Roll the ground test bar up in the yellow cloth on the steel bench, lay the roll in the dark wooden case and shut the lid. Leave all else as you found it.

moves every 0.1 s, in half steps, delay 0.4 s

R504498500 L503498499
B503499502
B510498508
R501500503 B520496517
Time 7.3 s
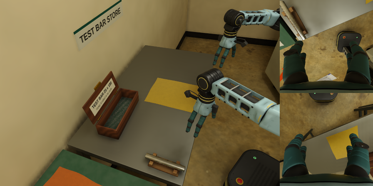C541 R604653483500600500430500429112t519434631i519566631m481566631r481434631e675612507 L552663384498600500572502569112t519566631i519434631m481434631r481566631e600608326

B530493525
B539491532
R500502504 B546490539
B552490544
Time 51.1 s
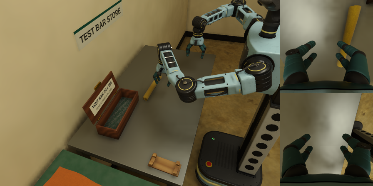C541 R583685554500600500593500463079t519452631i519548631m481548631r481452631e651622587 L526690492501600498409502541053t519535631i519465631m481465631r481535631e544647419

B528493500
B515496500
hold
hold
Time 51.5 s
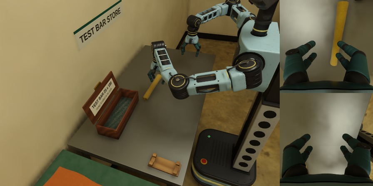C541 R574685562500600500593500462079t519452631i519548631m481548631r481452631e641622594 L516690500502600498409502541053t519535631i519465631m481465631r481535631e534647426

hold
hold
hold
hold
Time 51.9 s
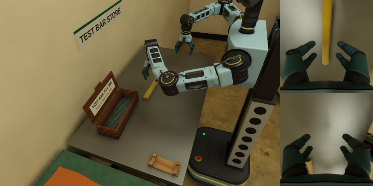C541 R567685567500600500593500462079t519452631i519548631m481548631r481452631e636622599 L510690505502600498409502541053t519535631i519465631m481465631r481535631e527647431

hold
hold
hold
hold
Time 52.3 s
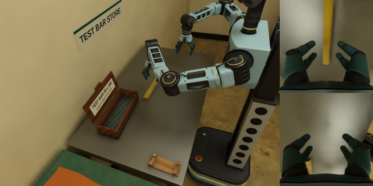C541 R567685566500600500593500462079t519452631i519548631m481548631r481452631e635622599 L510690504502600498409502541053t519535631i519465631m481465631r481535631e528647431

L500520500500502500500t500498500i500502500m500502500r500498500
L502538502t500496500i500506500m500506500r500494500
L502556504502504500500t500499500i500501500m500501500r500499500
L502564506502504502500m500501500
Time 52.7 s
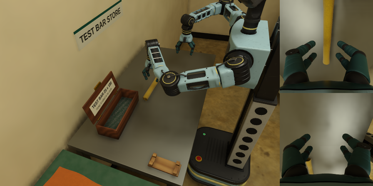C541 R568685566500600500593500462079t519452631i519548631m481548631r481452631e636622599 L510690504501600498409502541053t519535631i519465631m481465631r481535631e528647431

L500564504502504502500t500501500i500499500m500499500r500501500
L502562502
L500556500
L500546500
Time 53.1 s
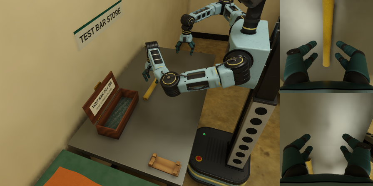C541 R568685566500600500593500462079t519452631i519548631m481548631r481452631e636622599 L510695505502600498409502542048t519532631i519468631m481468631r481532631e528649431

L500532500
hold
hold
hold
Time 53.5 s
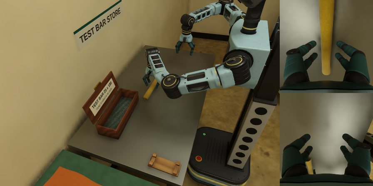C541 R568685566500600500593500462079t519452631i519548631m481548631r481452631e636622599 L510705506501600498410502544050t519533631i519467631m481467631r481533631e530652432

hold
Lt500495500i500505500m500505500r500495500
hold
Lt500495500i500505500m500505500r500495500
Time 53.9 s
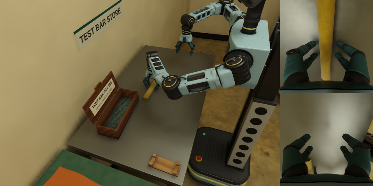C541 R568685566500600500593500462079t519452631i519548631m481548631r481452631e636622599 L510709506501600499410502544050t519533631i519467631m481467631r481533631e530654432

Lt500495500i500505500m500505500r500495500
Lt500495500i500505500m500505500r500495500
Lt500495500i500505500m500505500r500495500
Lt500495500i500505500m500505500r500495500
Lt500495500i500505500m500505500r500495500
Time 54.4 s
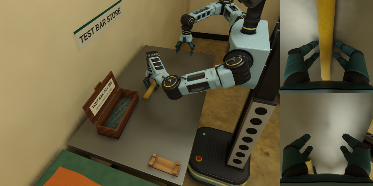C541 R568685566500600500593500462079t519452631i519548631m481548631r481452631e636622599 L510709506501600499410501544041t519529631i519471631m481471631r481529631e530654432

Lt500495500i500505500m500505500r500495500
Lt500495500i500505500m500505500r500495500
Lt500495500i500506500m500506500r500495500
Lt500494500r500495500
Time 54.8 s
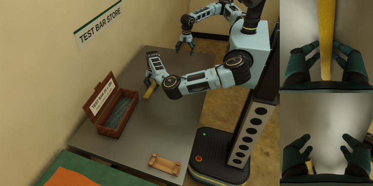C541 R568685566500600500593500462079t519452631i519548631m481548631r481452631e636622599 L510709506501600499410501544030t519522631i519477631m481477631r481523631e530654432

Lt500499499i500502499m500502499r500494499
Lt500499499r500493499
Lt500496499i500505499m500505499r500497499
Lt500486496i500520493m500521493r500482493
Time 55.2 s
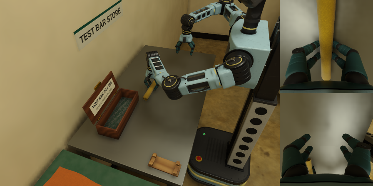C541 R568685566500600500593500462079t519452631i519548631m481548631r481452631e636622599 L510709506501600499410501544024t519519632i519478632m481479632r481519632e530654432

Lt500477490i500534483m500535483r500468483
Lt500471484i500543474m500543474r500460474
Lr500460474
Lt500472485
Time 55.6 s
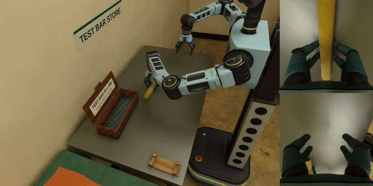C541 R568685566500600500593500462079t519452631i519548631m481548631r481452631e636622599 L510709506501600499410501544025t519518631i519478632m481478632r481518632e530654432

L502490496
L504470496
L506442496
L506410498
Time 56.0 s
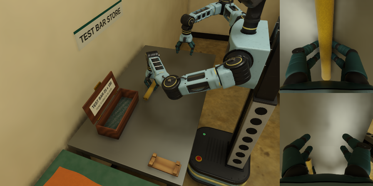C541 R568685566500600500593500462079t519452631i519548631m481548631r481452631e636622599 L510709506501600499410502544021t519516631i519479632m481479632r481517631e530654432

L502384496
L496372492r500461475
L481380475
L456406446500498500500
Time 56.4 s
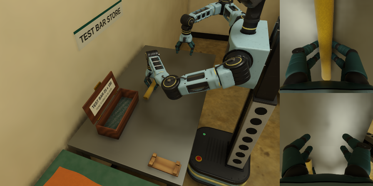C541 R567685566500600500593500462079t519452631i519548631m481548631r481452631e636622599 L510706506501600499410502544021t519516631i519479632m481479632r481517631e530653432

L430438417
L410464396500496498500
L401480384t500474486
L401488380500496500500
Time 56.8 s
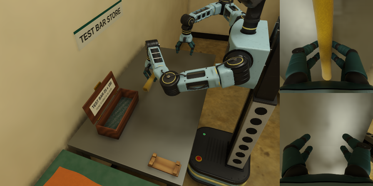C541 R568685566500600500593500462079t519452631i519548631m481548631r481452631e636622599 L509689505501600499410501544021t519516630i519479632m481479632r481517631e527646431

L405494378498496500500
L405496378
L405496378498496502500
L409494378500496502500
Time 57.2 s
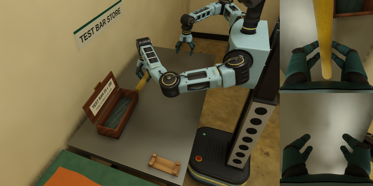C541 R567685566500600500593500462079t519452631i519548631m481548631r481452631e636622599 L497681491501600499409502542021t519516630i519478632m481479632r481517631e526642422

L413494380500496502500
L413496382500496502500
L419498393500496502500
L434506411
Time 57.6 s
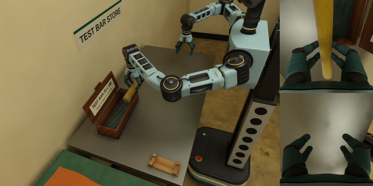C541 R567685566500600500593500462079t519452631i519548631m481548631r481452631e636622599 L481681473502600499409502541021t519516630i519478632m481479632r481517631e526640413

L455508436
L476506463498498502500
L491500482
hold
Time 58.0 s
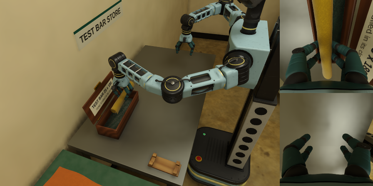C541 R567685566500600501593500462079t519452631i519548631m481548631r481452631e636622599 L466681454502600499408502539020t519515630i519478632m481479632r481517631e526637409

hold
hold
hold
hold
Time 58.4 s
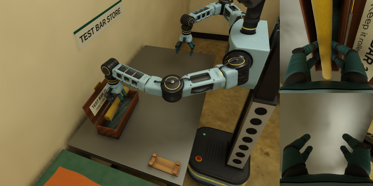C541 R567685566500600501593500462079t519452631i519548631m481548631r481452631e636622599 L460683446502600499407502538021t519515630i519479632m481479632r481517631e526636410

hold
hold
hold
hold
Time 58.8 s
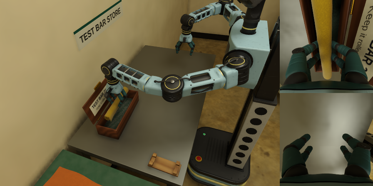C541 R567685566500600500593500462079t519452631i519548631m481548631r481452631e636622599 L460683446501600499407502538021t519515630i519478632m481479632r481517631e526636410

L504494500
L502504500
L500520498500498500500
L500540498500496500500
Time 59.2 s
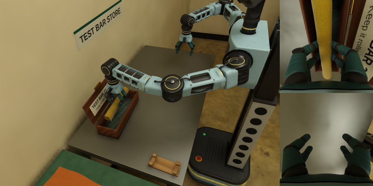C541 R567685566500600501593500462079t519452631i519548631m481548631r481452631e636622599 L460683446501600499407502538021t519515630i519478632m481479632r481517631e526636410

L500554498
L502560498
L500558498
L502550498
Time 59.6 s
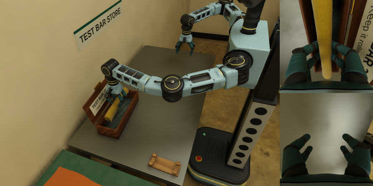C541 R567685566500600501593500462079t519452631i519548631m481548631r481452631e636622599 L460685446501600499407502537021t519515630i519478632m481479632r481517631e526637410

L502538500
L504524500
L506512500
hold
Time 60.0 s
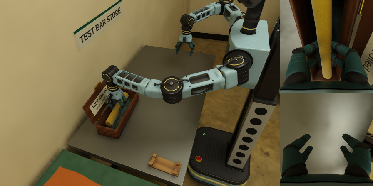C541 R567685566500600501593500462079t519452631i519548631m481548631r481452631e636622599 L459694446502600499407502536020t519515630i519479632m481479632r481517631e526640411

L504496500
hold
hold
hold
